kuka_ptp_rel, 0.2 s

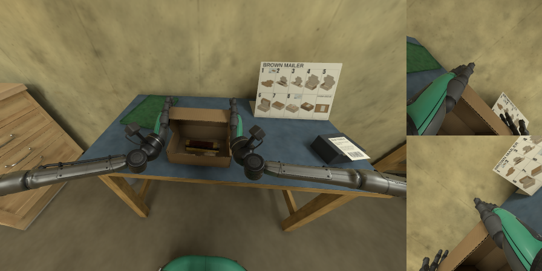R joints 75 48 -96 121 142 58 15, 541 -10 1015, 55 84 4, 83 -55 8, 28, tips 56 104 74, 26 141 100, 4 153 102, -18 145 97, -37 125 81. L joints 70 62 -91 123 133 45 21, 541 80 1015, 51 -86 3, -85 -51 -11, 30, tips 56 -104 75, 27 -144 97, 4 -153 102, -17 -146 96, -38 -126 82. Torso joints 233. Base. Head 3 36. Camera 145 5 1288, 72 4 -69, 5 -100 -1

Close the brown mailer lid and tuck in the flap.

R: PTP_REL {A1 -1.86, A2 0.38, A3 -0.74, A4 1.18, A5 -2.34, A6 1.46, A7 0.34}
R: GRIP(28.5)
L: PTP_REL {A1 -2.00, A2 0.51, A3 -0.56, A4 1.15, A5 -2.49, A6 1.49, A7 0.82}
L: GRIP(29.3)
L: SET_ring({ring_x -0.8, ring_y -0.5, ring_z 0.9})
L: SET_little({little_x 0.1, little_y 0.9, little_z 0.9})
